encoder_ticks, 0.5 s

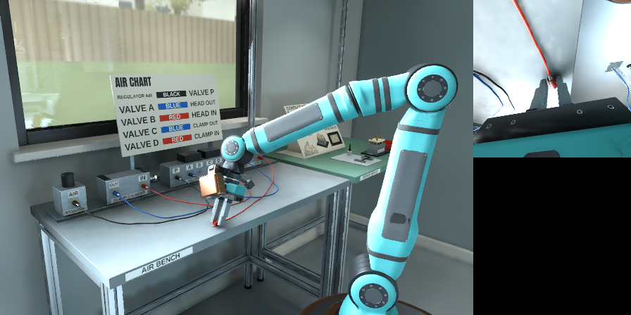R joints -26 -12 129 26 56 -79, 446 278 17, -1 40 -92, -100 -2 0, 19. Camera -278 1014 483, 64 -73 -25, -75 -66 1
1753,1910,3517,2347,2680,1148,19

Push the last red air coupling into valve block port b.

1756,1910,3519,2353,2677,1141,1
